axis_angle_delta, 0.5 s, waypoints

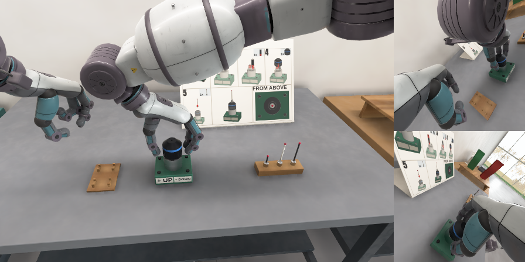R 753 56 947, -1 1 -100, -24 -97 0, 61, tips 21 17 153, 34 99 155, 9 99 154. L 838 269 1013, 0 0 -100, -68 73 0, 13, tips 24 -35 133, 26 -82 136, 9 -55 93. Camera 298 224 1343, 72 -38 -58, -46 -89 1

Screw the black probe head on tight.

right position: 0.2 -0.1 0.2; rotation: 0.00 -0.01 1.00 67.0; gripper: 6.1; thumb: 0.0 0.0 0.0; index: 0.0 0.0 0.0; middle: 0.0 0.1 0.0
left position: 0.0 0.0 0.2; rotation: 0.08 -0.99 0.13 0.2; gripper: 1.4; thumb: 0.0 0.1 0.0; middle: -0.1 0.0 0.0
